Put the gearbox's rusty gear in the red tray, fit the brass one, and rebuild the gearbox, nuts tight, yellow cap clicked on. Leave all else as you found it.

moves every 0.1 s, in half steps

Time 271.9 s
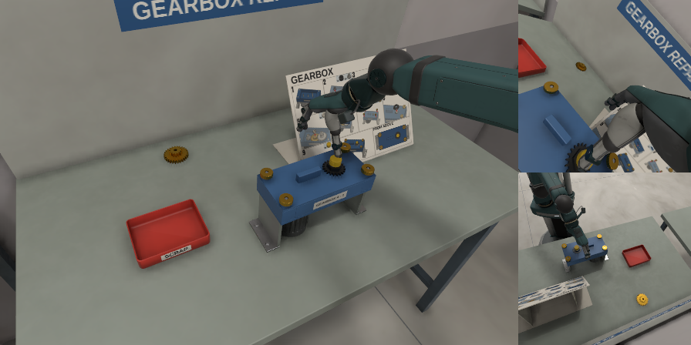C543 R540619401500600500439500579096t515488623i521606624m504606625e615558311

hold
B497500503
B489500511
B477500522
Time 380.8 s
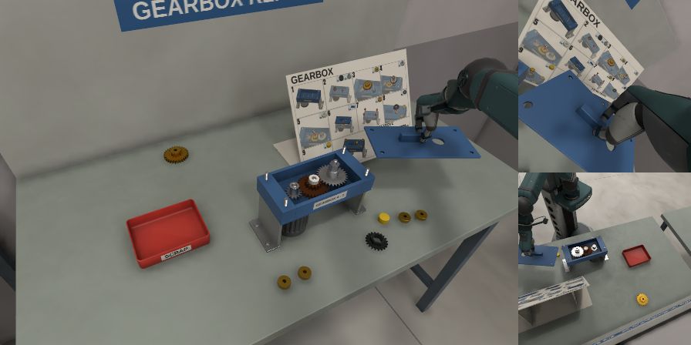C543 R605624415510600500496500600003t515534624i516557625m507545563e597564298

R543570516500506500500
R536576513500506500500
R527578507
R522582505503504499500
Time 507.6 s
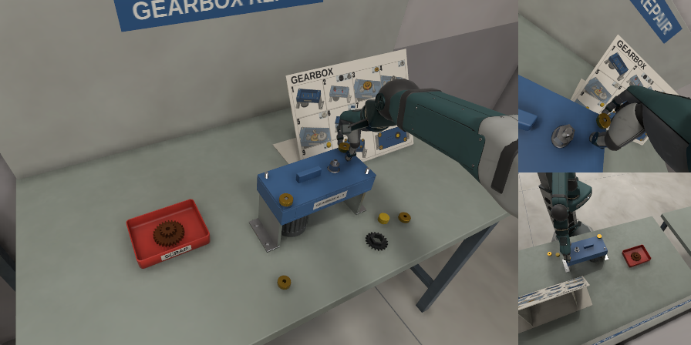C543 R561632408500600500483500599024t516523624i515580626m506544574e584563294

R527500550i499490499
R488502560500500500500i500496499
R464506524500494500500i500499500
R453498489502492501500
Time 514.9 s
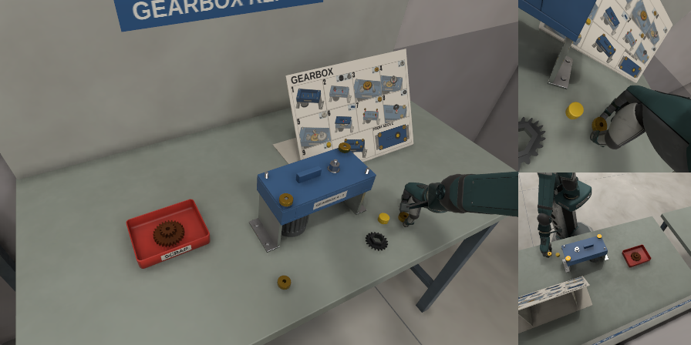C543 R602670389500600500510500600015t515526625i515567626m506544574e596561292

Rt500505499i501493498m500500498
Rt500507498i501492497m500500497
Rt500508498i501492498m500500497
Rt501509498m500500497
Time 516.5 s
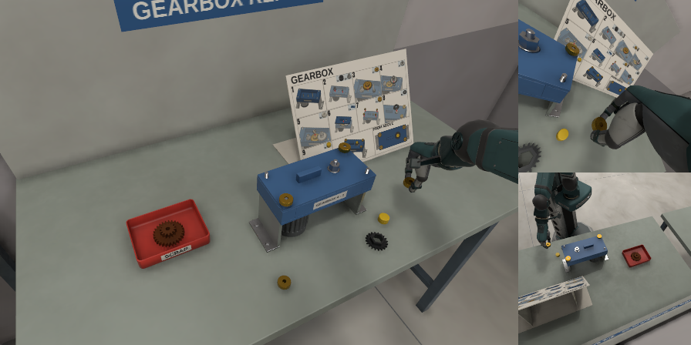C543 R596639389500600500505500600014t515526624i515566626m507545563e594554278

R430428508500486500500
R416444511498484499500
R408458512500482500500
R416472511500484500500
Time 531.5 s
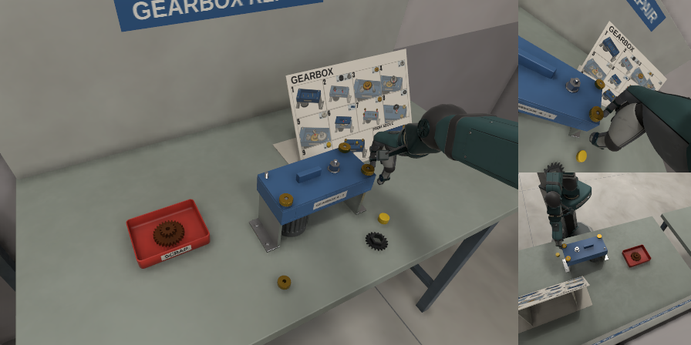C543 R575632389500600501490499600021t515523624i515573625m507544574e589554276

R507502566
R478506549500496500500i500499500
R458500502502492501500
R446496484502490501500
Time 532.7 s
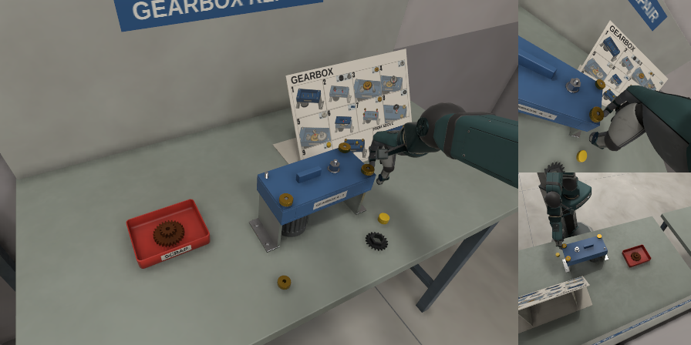C543 R575632390500600500490500600021t516523624i515574626m507544574e589554277

R508498564500504500500i499494499
R476502548498496499500t499500500i500498500
R460500503500492500500
R448496485503490499500i500501500
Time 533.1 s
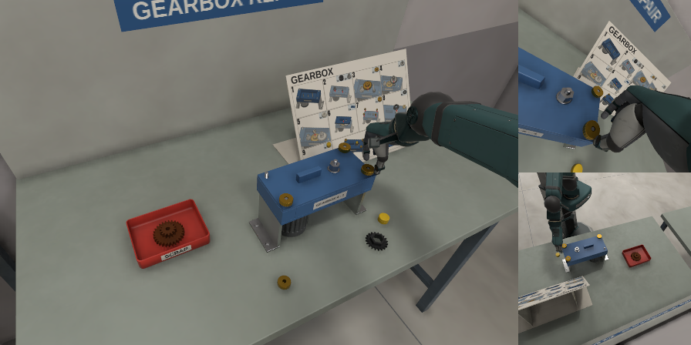C543 R570632396500600499487501599022t506520624i515571625m507544574e588557284

R441500495502490501500t509500501
R462502488500494500500t515505501
R492500473t513510500i500503500
R523498475502504501500t504503499
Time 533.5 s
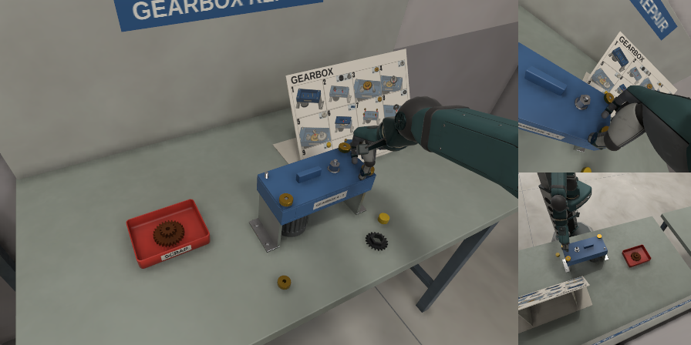C543 R565632392500600500483500599022t518521625i515573625m507544574e587556281

R538500492502508501500t498499500
R528502501t497498500
R511502500498502499500
Rt499499500
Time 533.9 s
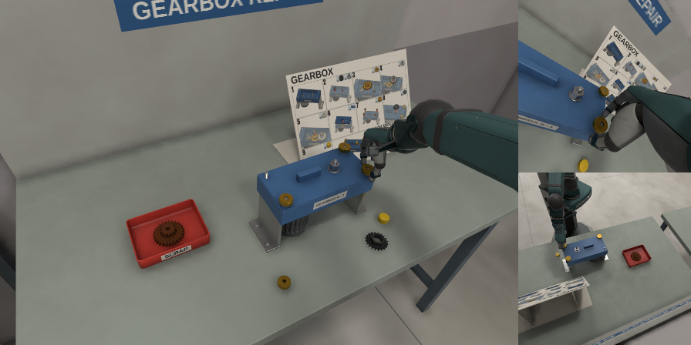C543 R569632392500600500487500599024t516520624i515574625m507544574e588555280

hold
hold
hold
R500484500
R498470499
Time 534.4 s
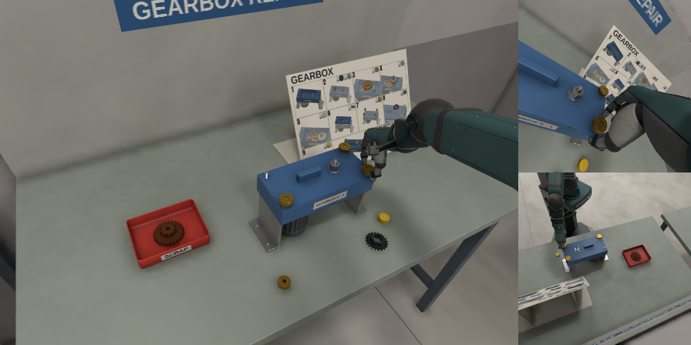C543 R570631392500600500487500599025t515520624i515574625m507544574e588555279

R488470488500498500500
R475480472500494500500
R455490451500490500500
R437498433500484500500
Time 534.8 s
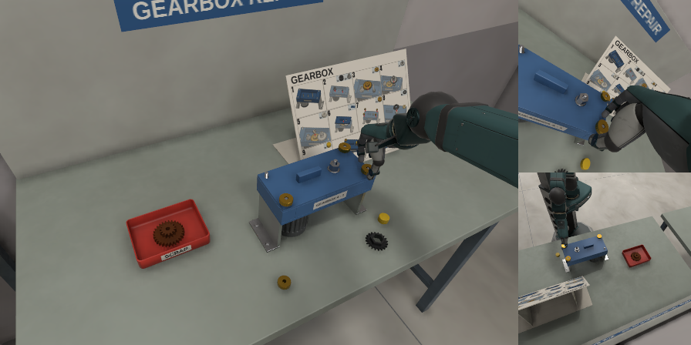C543 R566627388500600500484500599025t515520624i515574625m507544574e588553274

R426504422500482500500
R423506419500480500500
R421508418500480500500
R419512419497478501500
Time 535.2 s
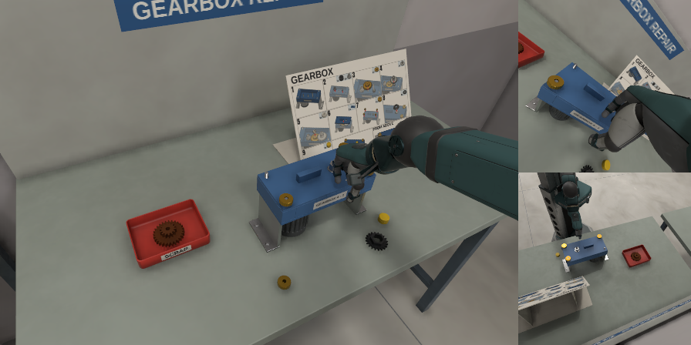C543 R549628369500600501468499595025t515520624i515574625m507544574e588550262

R418520421497478501500
R420528421497478501500
R425540424499478502500
R430554430500478500500
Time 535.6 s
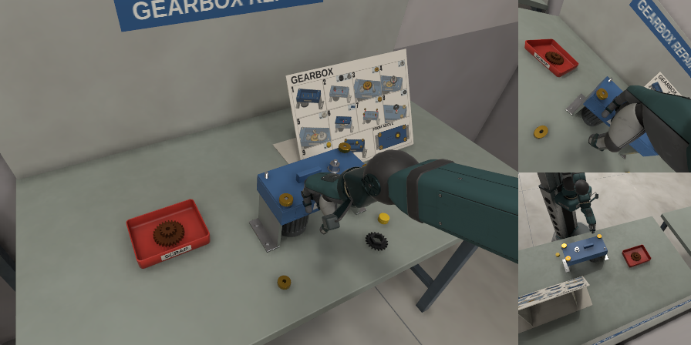C543 R535633355500600500455500589025t515520624i515574625m507544574e588549256

R438572440498482499500
R449586451497486501500
R463598463499490502500
R476600475500492500500
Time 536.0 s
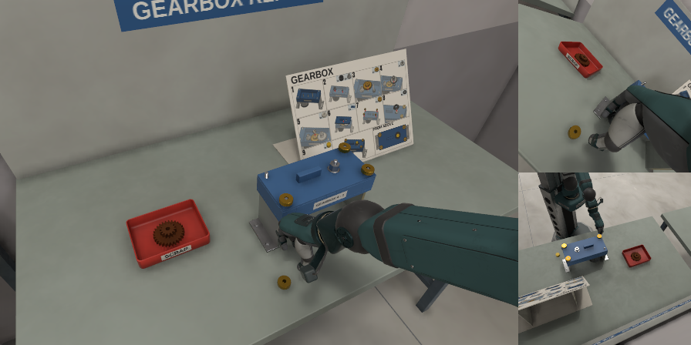C543 R524652343500600500444500583025t515520624i515574625m507544574e584550260

R486582486
R495558491
R498530495
hold
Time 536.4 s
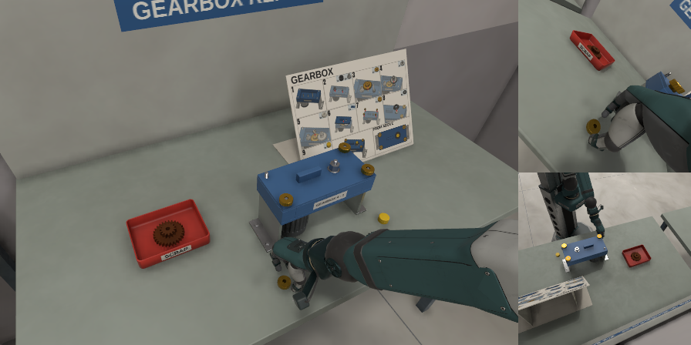C543 R522665341501600500442501581025t515520624i515574625m507544574e579552267

hold
hold
R497508501
R497518501
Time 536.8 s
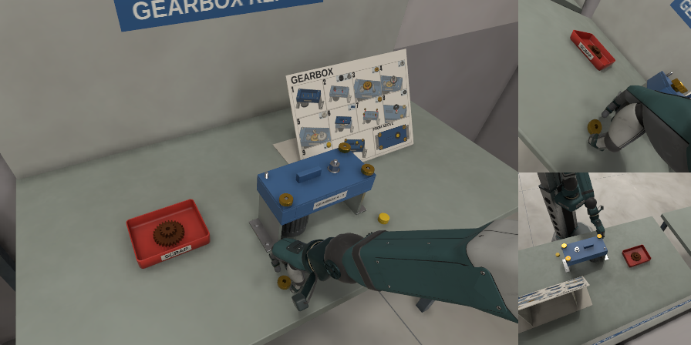C543 R522666341500600500442500581025t515520624i515574625m507544574e579552267

R499524502500500500500
R500522500
R500514500
R500508500
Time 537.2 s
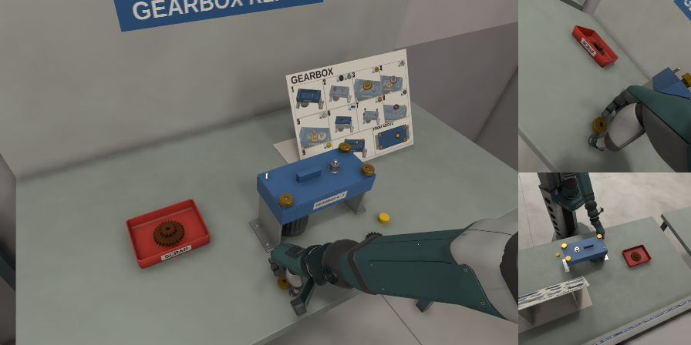C543 R522670341500600500442500581025t515520624i515574625m507544574e577553270

hold
hold
R500500500t500505500i500495500
hold
Rt500505500i500495500
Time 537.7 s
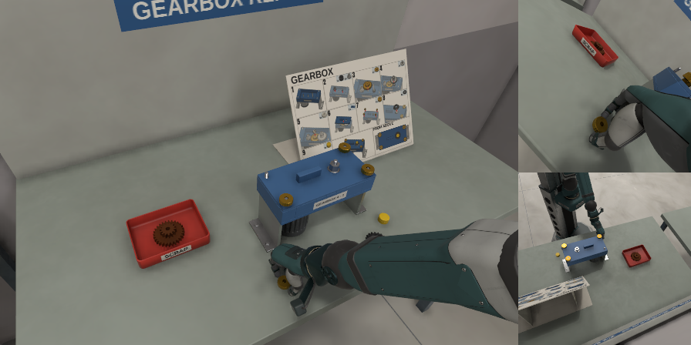C543 R522670341500600500442500581019t516523624i515571625m507544574e576553271

Rt499504500i500495500
Rt499504500i500495500
Rt500504500i500495500
Rt500502499i500498499
Rt501506498i501494498m500500498
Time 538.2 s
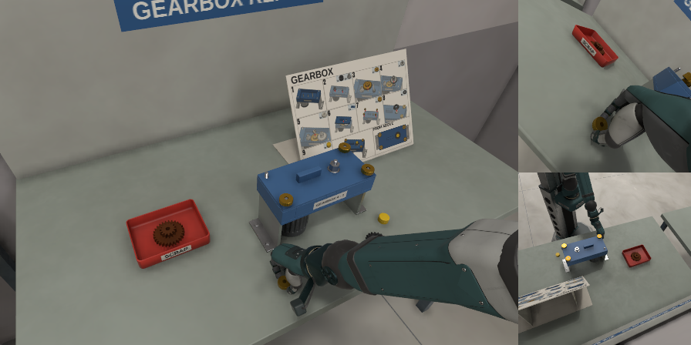C543 R522670341500600500442500581014t515526625i515567626m507544574e576553271

Rt501508498i502492498m500500497
Rm500500497
Ri501493499m500500497
Rm500500497
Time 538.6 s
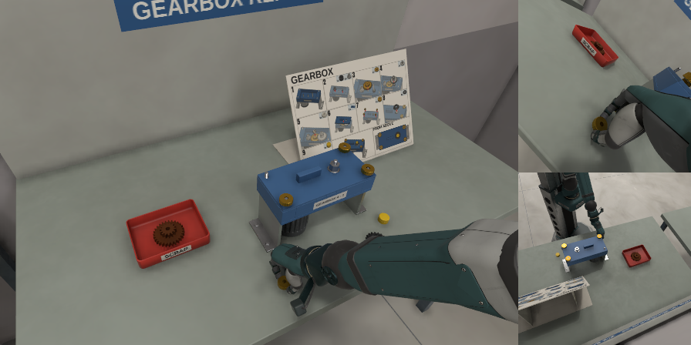C543 R522670341500600500442500581013t515527624i516567625m507544571e576553271

Ri500493498m500500497
R500498500
R500486500m500500497
R500470500
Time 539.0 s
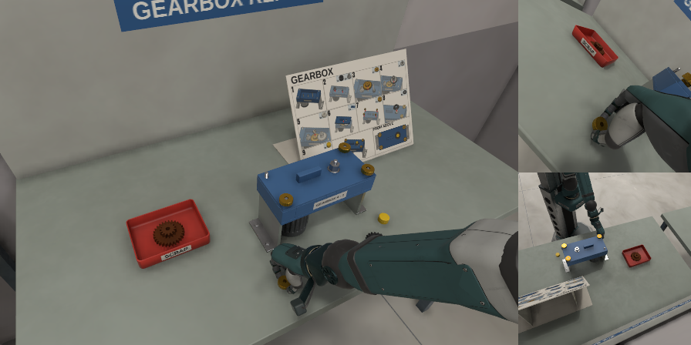C543 R522670341500600500442500581013t515527624i515566625m507544568e577553270

R501446503m500500497
R500422504
R498404510500502500500m500501497
R496398516
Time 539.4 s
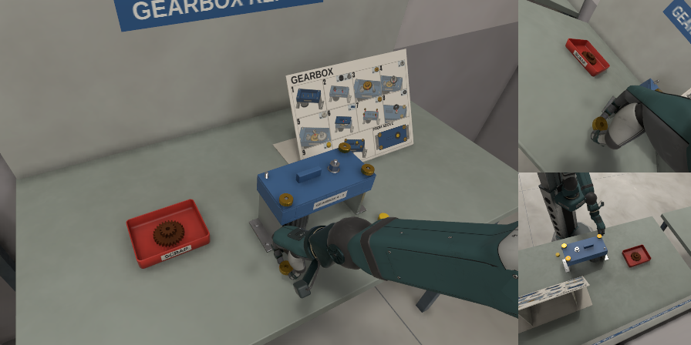C543 R522656342500600500442500581014t515527624i515566625m507544564e583550262

R493398527500502500500
R492402540500504500500
R488410556500504500500
R484422569500506500500
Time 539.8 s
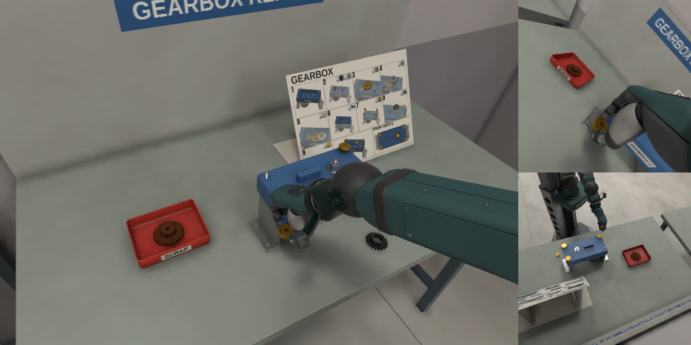C543 R520635348500600500444500583014t515527624i515566625m507545562e585550259

R481442583500506500500
R478458595500506500500
R478474601500506500500
R478484599502506501500
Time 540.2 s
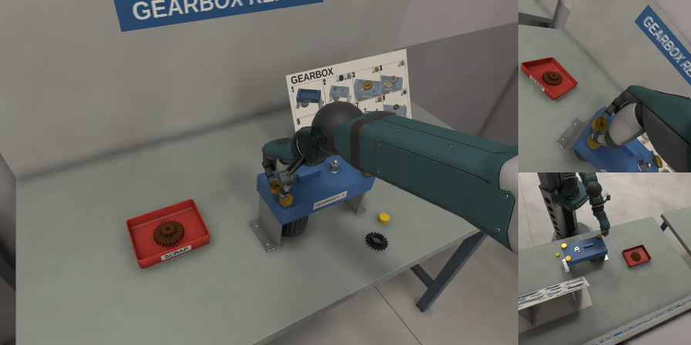C543 R515622370501600499448501586014t515527624i515566625m507545562e578554273

R481498592502506501500
R486508576502506501500
R491520548
R498526521
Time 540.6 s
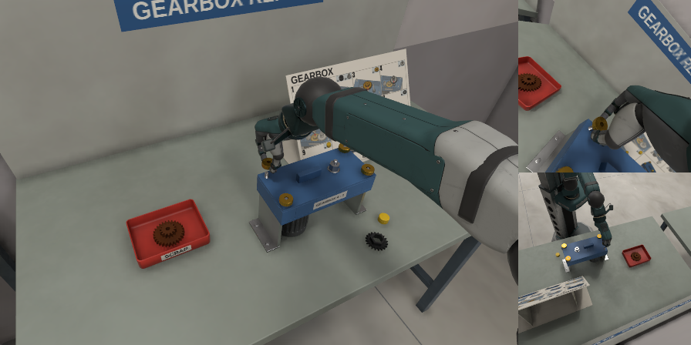C543 R511623385500600499451501587014t515527624i515566625m507545562e571560286

R502518505
hold
hold
hold
R499502502
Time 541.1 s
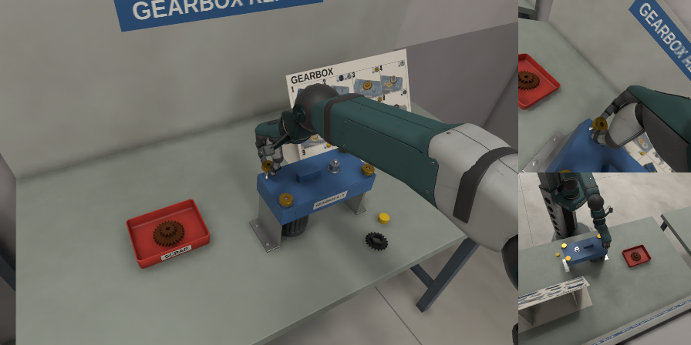C543 R511626386500600500451500587014t515527624i515566625m507545562e571561286

R497506501
R497508501
R498508499
R500506500
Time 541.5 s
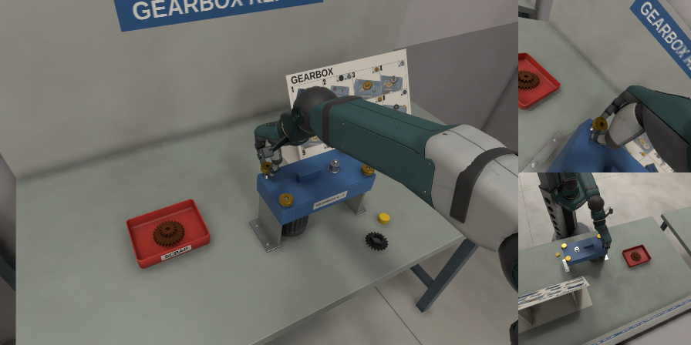C543 R511628387500600500451500587014t515527624i515566625m507545562e571561287

R499504502
hold
R499502497
hold
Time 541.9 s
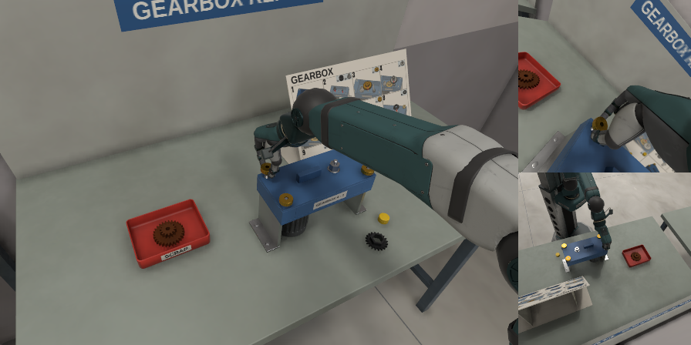C543 R511629387500600500451500587014t515527624i515566625m507545562e571561287

R502500501
R501502503
R500504500
R498506499
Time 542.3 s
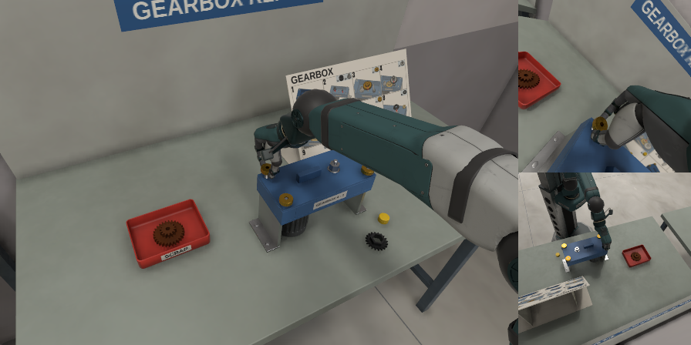C543 R511629387500600500451500587014t515527624i515567625m507545562e571561287

R500508500
R500510500
hold
hold
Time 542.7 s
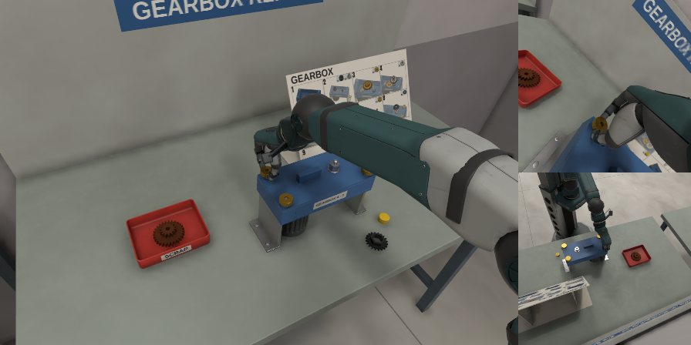C543 R511631387500600500451500587014t515527624i515567625m507545562e571562287

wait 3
Rt500504499i501496499
Rt500501500i500499500
Rt500498500i500502500
R500500500t500497500i500503500
Rt500497500
Rm500500501
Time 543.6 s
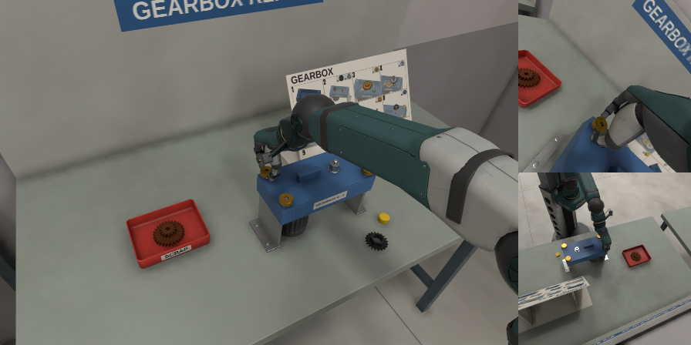C543 R511631387500600500451500587018t515524624i515570625m507545562e571562287

Rt500498500m500499505
Rm500498507
R495500496500498500500i500501500m499498508
R480502490500496500500m499500506
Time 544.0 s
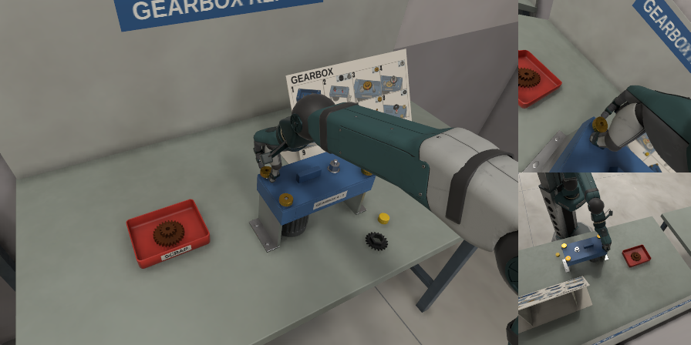C543 R511631387500600500451500587019t515523624i515571625m507543568e570562287

R477502477500494500500m500501504
R490502461m500500502
R511500468m500500502
R527498503500504500500m500500501
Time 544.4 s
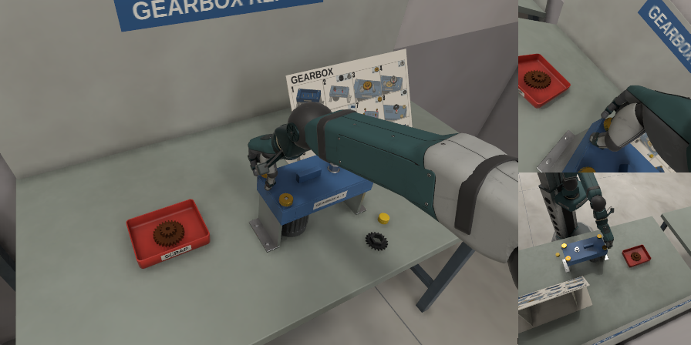C543 R509631380500600501449499586020t515523624i515572625m506543574e571559283

R538500529498508499500
R555502529498512499500
R549502533500510500500i498493499
R506500554i499489499
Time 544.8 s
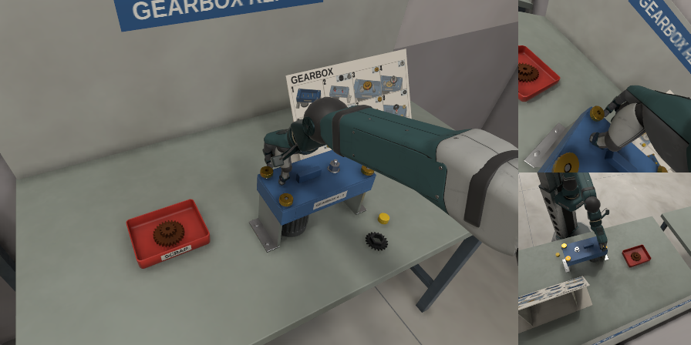C543 R517631386500600500454500589021t515523624i515574625m506543574e573560285

R467502553500500500500i500496500
R460504514498496499500i501500500
R461498475500492500500
R451498471502490501500i500501500
